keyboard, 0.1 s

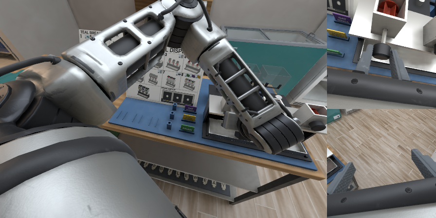R 516 49 -68, 80 53 29, 52 -36 -77, 110. L 245 335 278, 20 67 72, 97 -2 -25, 33. Base. Head 45 46. Camera 511, 0 72 70, 100 0 0

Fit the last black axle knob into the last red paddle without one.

L> d2 w7 x10
